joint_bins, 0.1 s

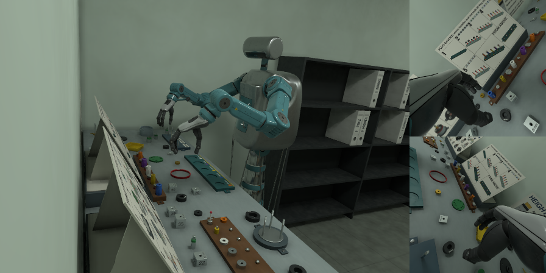R joints 57 16 -44 82 50 -75 -5, 562 -57 150, -1 0 -100, 68 73 0, 60, tips 15 10 125, 24 84 125, 6 85 125. L joints 38 57 -3 74 61 -77 -14, 516 555 196, 0 -1 -100, -100 3 0, 59, tips 15 -11 124, 24 -84 125, 6 -86 125. Torso joints 399. Base. Camera 652 1504 514, -20 -94 -26, -98 18 10

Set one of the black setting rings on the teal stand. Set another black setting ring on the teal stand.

125 126 127 116 135 136 108 160 128 127 128 128 128 128 128 128 128 123 124 127 123 120 137 135 170 128 128 128 128 128 128 128 128 128 128 128 128 128
